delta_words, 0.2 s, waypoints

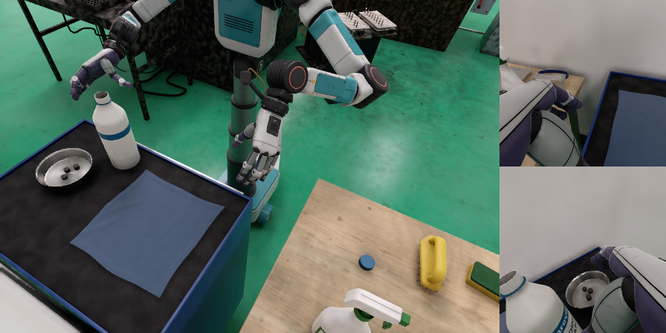R -399 524 729, 34 49 -80, -92 0 -39, 93, tips 15 -28 112, 21 121 107, 4 123 111, -12 123 108, -30 117 86. L 2 522 476, -55 83 -4, -17 -6 98, 93, tips 15 6 123, 21 -102 120, 4 -105 122, -12 -103 119, -28 -100 99. Camera 779, 4 75 66, 100 -5 0

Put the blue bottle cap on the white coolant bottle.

R right 0t500500500i500500500m500500499r500500500l501499500 L right 154 down 31 near 49 tipnear 4 ccw 11 tipright 15 close 11t500491501i500507502m500505501r500502500l500502501
